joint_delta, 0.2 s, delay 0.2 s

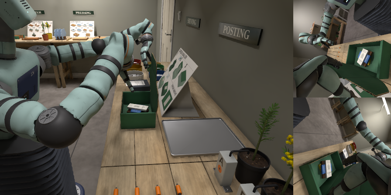R joints 87 55 -40 100 129 -89 -16, 529 -73 1043, 31 9 -95, -17 98 3, 81, tips 12 -10 103, 18 88 105, 3 89 105. L joints 97 47 -42 49 151 -118 -56, 649 173 1054, 34 -19 -92, 47 88 -1, 81, tips 12 10 103, 18 -87 105, 3 -89 105. Torso joints 166. Base. Camera 497 -754 1318, 13 89 -44, 99 -14 1

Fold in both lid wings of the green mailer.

R576369499189547390269500t500500500i500501500m500500500 L477486506492470522467500t500500500i500498500m500500500 B500500500
